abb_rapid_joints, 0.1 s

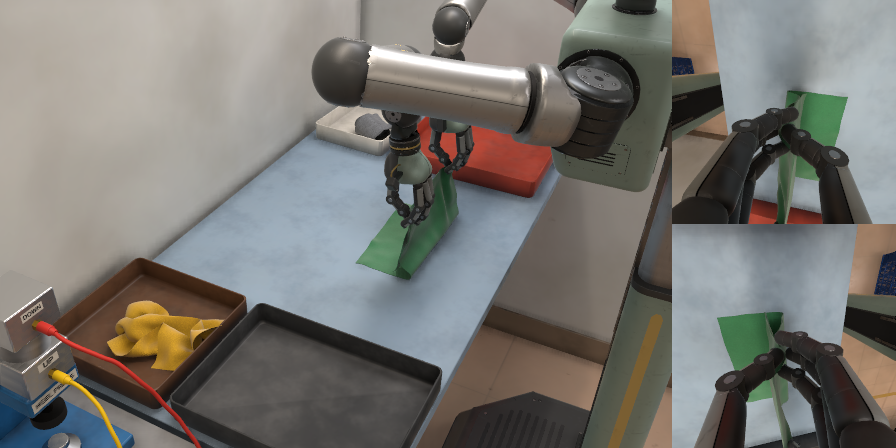R joints 105 31 -114 127 -69 10 5, 364 -123 157, -15 0 -99, -99 3 15, 0, tips 0 -9 145, 23 -1 145, 0 9 147, -23 -3 145. L joints 102 29 -111 124 -72 9 2, 369 112 152, -15 1 -99, 99 -3 -15, 0, tips 0 6 144, 23 6 144, 0 -11 148, -23 2 145. Torso joints 780. Base. Camera -25 1227 933, 37 -74 -56, -89 -45 0
T_ROB_R: MoveAbsJ [105.1,30.5,-113.8,126.6,-69.0,9.6,5.1], vmax, fine, tool0;
T_ROB_R: g_MoveTo 0.3;
T_ROB_R: Set_thumb [0.0,-9.2,144.6];
T_ROB_R: Set_index [23.0,-0.8,144.5];
T_ROB_R: Set_middle [0.0,8.9,147.2];
T_ROB_R: Set_ring [-23.0,-2.7,145.2];
T_ROB_L: MoveAbsJ [102.1,28.7,-111.2,124.1,-71.5,8.9,2.0], vmax, fine, tool0;
T_ROB_L: g_MoveTo 0.0;
T_ROB_L: Set_thumb [0.0,5.7,144.5];
T_ROB_L: Set_index [23.0,6.2,144.1];
T_ROB_L: Set_middle [0.0,-11.0,148.1];
T_ROB_L: Set_ring [-23.0,2.0,144.8];
Set_torso [779.6];
Set_base [0.0,0.0,0.0];

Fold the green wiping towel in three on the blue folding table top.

T_ROB_R: MoveAbsJ [105.7,31.0,-113.2,130.5,-69.2,8.2,8.5], vmax, fine, tool0;
T_ROB_R: g_MoveTo 0.0;
T_ROB_R: Set_thumb [0.0,2.4,139.1];
T_ROB_R: Set_index [23.0,-1.9,144.0];
T_ROB_R: Set_middle [0.0,-0.1,143.9];
T_ROB_R: Set_ring [-23.0,-5.0,143.2];
T_ROB_L: MoveAbsJ [105.3,28.5,-113.4,128.7,-68.5,8.0,6.2], vmax, fine, tool0;
T_ROB_L: Set_thumb [0.0,-4.4,139.5];
T_ROB_L: Set_index [23.0,6.4,144.1];
T_ROB_L: Set_middle [0.0,-0.1,144.4];
T_ROB_L: Set_ring [-23.0,4.0,143.9];
Set_torso [778.1];
